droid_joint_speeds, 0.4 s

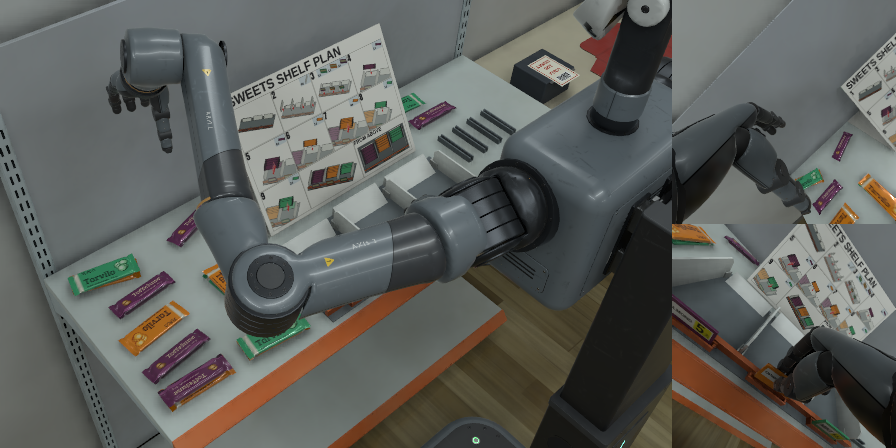R joints -7 18 -69 119 -40 -87 63, 333 3 58, 8 -11 -99, 100 2 8, 0, tips 17 39 123, 24 53 125, 6 53 125, -14 42 56. L joints 31 86 -11 106 84 -73 17, 587 400 398, 1 0 -100, -98 18 -1, 96, tips 17 13 122, 29 -106 123, 6 -107 125, -18 -107 121. Torso joints 798. Base. Camera -307 838 1194, 50 -47 -73, -66 -75 3

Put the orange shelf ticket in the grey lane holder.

[0.00, -0.01, -0.01, -0.07, -0.03, 0.04, 0.05, 1.00, 0.000, 0.000, 0.000, 0.000, 0.000, 0.000, 0.000, 0.000, 0.000, 0.000, 0.000, 0.000, 0.00, 0.00, 0.00, -0.01, 0.00, 0.00, 0.00, 0.00, 0.000, 0.000, 0.000, 0.000, 0.000, 0.000, 0.000, 0.000, 0.000, 0.000, 0.000, 0.000, 0.000, 0.000, 0.000, 0.000]
